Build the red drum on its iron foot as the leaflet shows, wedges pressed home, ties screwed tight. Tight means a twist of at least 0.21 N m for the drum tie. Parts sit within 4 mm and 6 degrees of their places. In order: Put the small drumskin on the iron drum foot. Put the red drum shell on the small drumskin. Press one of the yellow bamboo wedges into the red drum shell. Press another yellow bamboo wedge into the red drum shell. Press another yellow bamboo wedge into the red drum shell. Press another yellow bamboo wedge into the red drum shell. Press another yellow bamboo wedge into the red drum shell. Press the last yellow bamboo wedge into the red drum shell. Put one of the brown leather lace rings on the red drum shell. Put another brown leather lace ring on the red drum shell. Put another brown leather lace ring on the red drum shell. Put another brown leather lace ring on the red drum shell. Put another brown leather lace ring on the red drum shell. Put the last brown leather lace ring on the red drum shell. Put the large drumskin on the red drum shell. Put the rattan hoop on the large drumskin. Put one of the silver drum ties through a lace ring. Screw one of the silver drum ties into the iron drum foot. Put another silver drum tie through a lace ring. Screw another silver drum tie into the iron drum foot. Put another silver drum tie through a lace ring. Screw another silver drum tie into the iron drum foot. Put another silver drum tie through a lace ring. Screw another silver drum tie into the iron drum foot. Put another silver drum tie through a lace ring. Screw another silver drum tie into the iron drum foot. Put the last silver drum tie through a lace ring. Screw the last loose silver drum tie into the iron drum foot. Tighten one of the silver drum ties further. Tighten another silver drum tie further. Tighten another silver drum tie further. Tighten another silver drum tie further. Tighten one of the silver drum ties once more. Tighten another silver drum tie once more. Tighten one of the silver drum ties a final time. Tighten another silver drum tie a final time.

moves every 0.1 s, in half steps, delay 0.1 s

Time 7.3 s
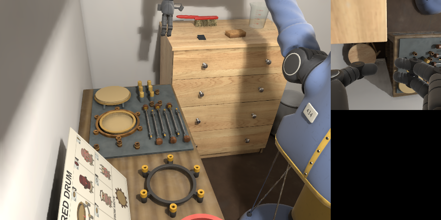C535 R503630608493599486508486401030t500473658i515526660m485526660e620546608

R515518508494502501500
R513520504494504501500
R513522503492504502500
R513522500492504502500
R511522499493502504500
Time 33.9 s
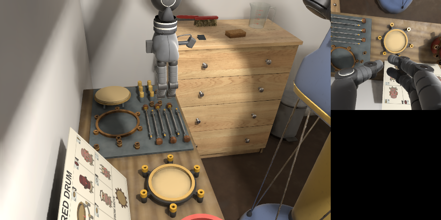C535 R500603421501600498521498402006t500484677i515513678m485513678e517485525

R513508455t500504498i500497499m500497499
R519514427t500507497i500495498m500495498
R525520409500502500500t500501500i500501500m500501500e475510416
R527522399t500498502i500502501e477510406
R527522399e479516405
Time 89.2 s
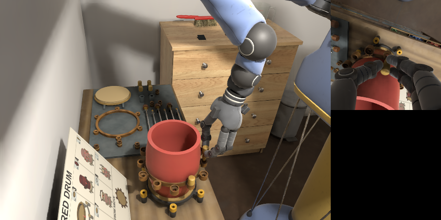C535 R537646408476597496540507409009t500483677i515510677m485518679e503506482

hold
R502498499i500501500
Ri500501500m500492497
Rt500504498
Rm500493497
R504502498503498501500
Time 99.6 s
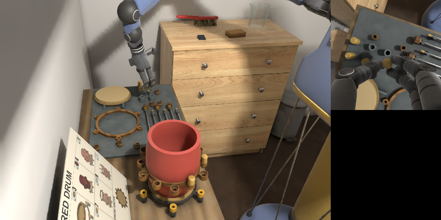C535 R480661530519597516545506411009t500484676i515518679m485512676e535527580

R490468393500496500500e450484438
R490468393500496500500i500490496e449480432
R490466393499496498500e447462419
R490466393499496498500e453456416
R490466393500496500500t500507498e457470421
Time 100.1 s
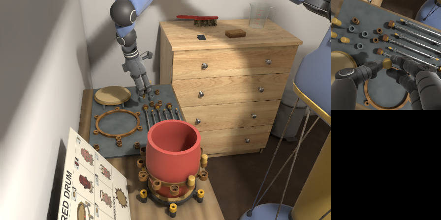C535 R477653501519597517548506413009t500483676i515518678m485512676e522518560

R491468395500496500500t500506498e460486426
R490468393498496501500e462484421
R490468393500496500500e464462404
R488466394500496500500e468462402
R490466393500496500500e471476409
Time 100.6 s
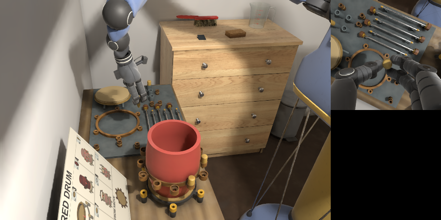C535 R473645473518597519552507415009t500484677i515518678m485512676e512509536

R492470392498496501500e472492415
R493470394500496500500e475492412
R493474394499496498500e480478400
R495478390498496501500e487466392
R499480388498496501500e488480398
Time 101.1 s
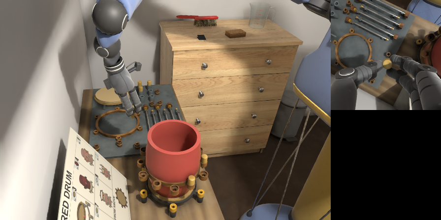C535 R470638444518597519555506417009t500484677i515518678m485512676e506503510

R503484391500496500500e487502404
R503490391500496500500m500501501e487512405
R506494389498496501500e491512403
R508496388498494501500t500505498
R509496390
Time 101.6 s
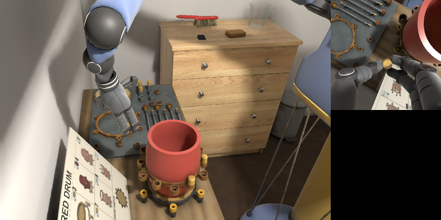C535 R471636414517597519558506419009t500484677i515518678m485513677e504503484

R511498389500496500500
R513500390500496500500e512502388
R520502391499496503500e520490386
R532500396499496503500t500507498m500499499e520498402
R558508421498496501500t500508497i500489496m500498499
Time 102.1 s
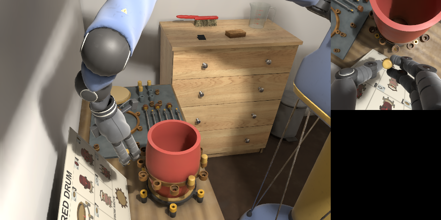C535 R475636384516597520561506421009t500483677i515518678m485513677e507503456

R578518451t500507498i500490497
R587526485t500507497i500489496
R581530508t500506498i500490496
R556528521t500505498m500501500e490516521
R530526523t500506498i500489496m500501500
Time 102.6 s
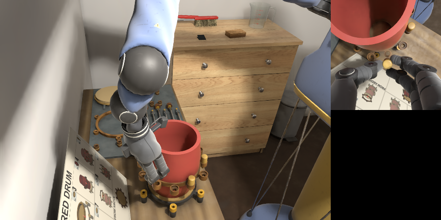C535 R494644380516597520562506422008t500484677i515518678m485511676e506507457

R514514513t500507498i500488496m500499500
R504504503t500505499i500491497m500501501
R502498499
Rm500501500
Rt500504498m500501500
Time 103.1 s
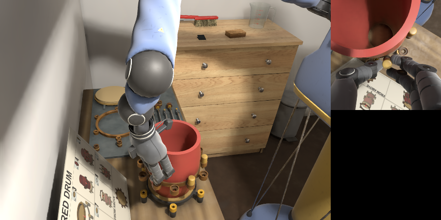C535 R495646382516597520562505422009t500483677i515518678m485512677e505508459

hold
R502498499i500492497
hold
R502500499t500505498i500491497
hold
R502498499
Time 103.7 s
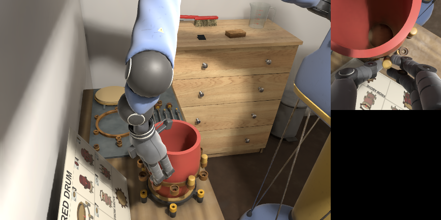C535 R495646382516597520562505422010t500483677i515518678m485513677e505508459

hold
R503502501499500503500
R504510503494500505500
R505520502492500506500
R503530501
R502532499
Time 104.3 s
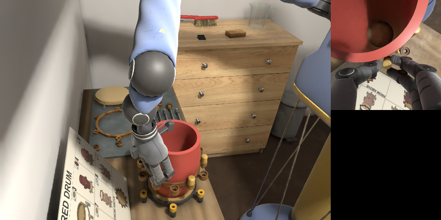C535 R495651383513598516562505422010t500483677i515518678m485513677e503511462

R503528496
R504520498
R502514499
R502508499
Rt500506498i500490496m500499499
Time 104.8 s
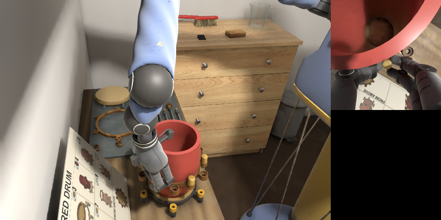C535 R495656383513598516562505422009t500483677i515518678m485513677e502515461

R502500499t500508497i500489496m500498499
R502496499t500509497i500488496m500497499
R502494499t500511496i500486495m500496499
R502494499t500510496i500487495m500498499
Rt500508497i500488496m500499500
Ri500487496
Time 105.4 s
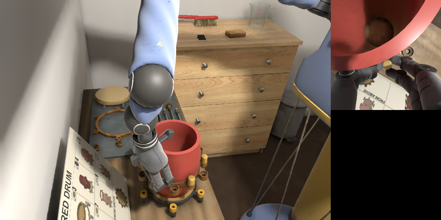C535 R495656383513598516562505422008t500484677i515518678m485510676e502514462

Rt500510496i500486495m500498499
Rt500505498i500493497m500499499
R502494499t500501500i500500499m500500499
Rt500498500i500502500m500503501
Rt500497500i500502500m500504501
Rt500496500i500503500m500505501
Rt500492500i500507500m500510501
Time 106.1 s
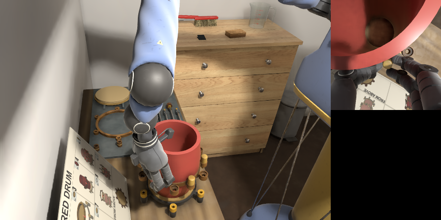C535 R495655383513598516562505422014t500481677i515521679m485513676e502514462

Rt500489500i500509500m500513502
Ri500506500m500512502
Rm500508501
hold
Rm500502500
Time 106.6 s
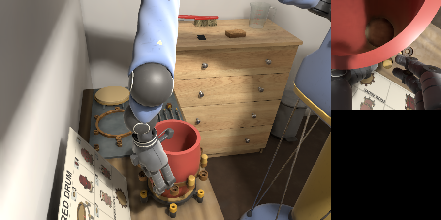C535 R495655383513598516562505422036t500470677i515529679m485527678e502514462

hold
R500484496m500501500
R497462490e507478492
R477452485e509474486
R444458484e509482478
R416468485e509492469
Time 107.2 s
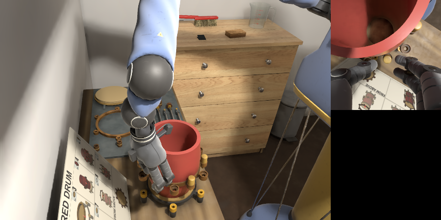C535 R491648381513598516562505422036t500470677i515529679m485528678e504509460

R401476488500498500500
R403482505499496503500
R408484531497494504500
R425486561496490506500
R447490585496486506500e494480564
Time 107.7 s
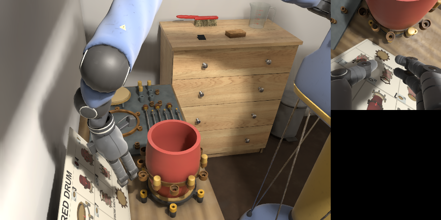C535 R465643384512598515565504424036t500470677i515529679m485528678e505508460

R469494597495484507500e492482585
R483496603495484507500e486504613
R488498605495484507500e488510621
R489498607494484505500e498498614
R490496604494484505500e506490609
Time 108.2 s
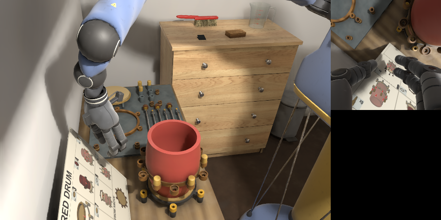C535 R458643411504599511575505434036t500470677i515529679m485528678e503504489

R491498606494486505500e510494607
R494500607494486505500e515492605
R498502606496484505500
R504506608496484505500
R506508605493484504500
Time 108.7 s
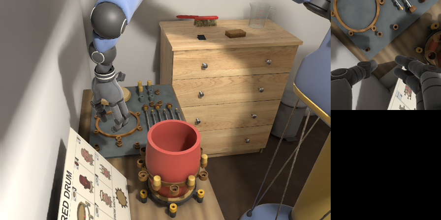C535 R455643440497600506584505445036t500470677i515529679m485528678e509501519

R512512606493484504500e531508610
R513512604493486504500e536508605
R515514605493486504500e540510605
R519516603495486503500
R519516603493484504500
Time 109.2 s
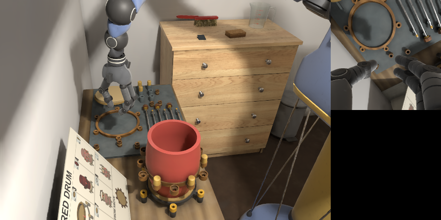C535 R458648469494600498590505457036t500470677i515529679m485528678e519503548

R519518603493484504500
R518518605493486504500e556528600
R520516604495486503500e558524592
R519516603495486503500e562528590
R519518603493486504500e563532584
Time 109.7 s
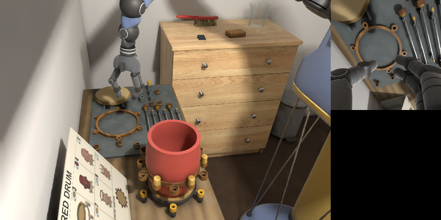C535 R463653497491599491595506470036t500470677i515529679m485528678e536509575

R519516603492486502500
R520516604494484501500
R519518603494484501500e574562583
R518518601493486504500e579588583
R518518605492486502500e583594579
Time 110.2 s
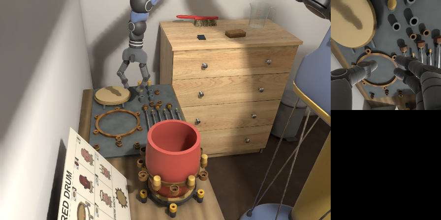C535 R468659525491598482598506484036t500470677i515529679m485528678e557523598

R520518604494484501500e579590567
R518520596494486501500e566578549
R516524588494488501500e555564537
R511530566496490502500e533550521
R507536532e507534505
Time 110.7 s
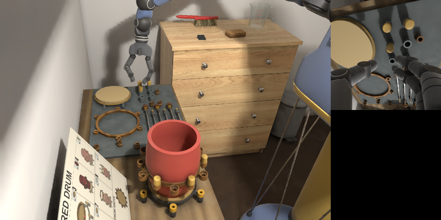C535 R472665552492596474600507496036t500470677i515529679m485528678e574542611

R503528505e495520498
R502512499
hold
R504494498
hold
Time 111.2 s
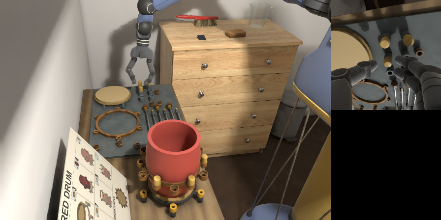C535 R473670554492596474600507497036t500470677i515529679m485528678e574544611

hold
hold
R500496496
hold
hold
